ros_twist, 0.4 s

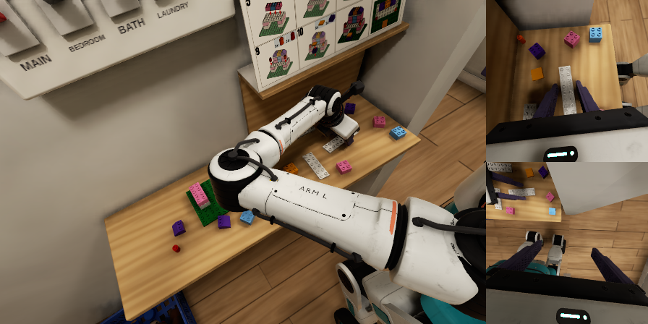R 299 -197 282, 0 0 -100, 0 -100 0, 128. L 457 47 18, 11 -47 -87, -98 -21 0, 45. Base. Camera 81 463 652, 56 -13 -82, -39 -91 -13

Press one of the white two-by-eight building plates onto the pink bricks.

right_twist: {linear: {x: 0.000, y: 0.000, z: 0.000}, angular: {x: 0.00, y: 0.00, z: 0.00}}
right_gripper: {position: 0.128}
left_twist: {linear: {x: 0.000, y: 0.000, z: 0.000}, angular: {x: 0.00, y: 0.01, z: 0.00}}
left_gripper: {position: 0.000}
cmd_vel: {linear: {x: 0.000, y: 0.000}, angular: {z: 0.000}}
